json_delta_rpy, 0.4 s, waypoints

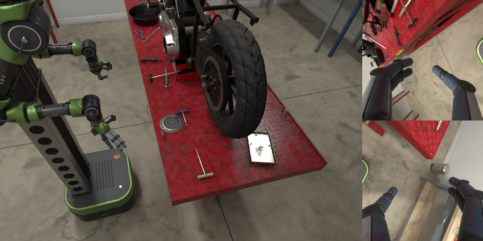R 229 -290 962, 40 -50 -77, 48 -60 64, 105, tips 0 -62 146, 12 60 147, -12 60 147. L 231 290 962, 40 51 -76, -47 -60 -64, 39, tips 0 29 145, 12 -28 147, -12 -28 147. Base. Camera 332 -990 1906, 19 63 -76, 96 -27 2

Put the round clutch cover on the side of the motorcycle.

{"right": {"position": {"x": 0.5, "y": 0.3, "z": -107.8}, "thumb": {"thumb_x": 0.0, "thumb_y": -0.3, "thumb_z": -0.1}, "index": {"index_x": 0.0, "index_y": 0.3, "index_z": -0.1}, "middle": {"middle_x": 0.0, "middle_y": 0.3, "middle_z": -0.1}}, "left": {"position": {"x": -0.8, "y": 0.0, "z": -107.8}, "grip": 0.32, "thumb": {"thumb_x": 0.0, "thumb_y": 0.3, "thumb_z": 0.1}, "index": {"index_x": 0.0, "index_y": 0.4, "index_z": -0.1}, "middle": {"middle_x": 0.0, "middle_y": 0.4, "middle_z": -0.1}}, "base": {"forward": -0.1, "left": -0.1, "turn_left": 0.0}}
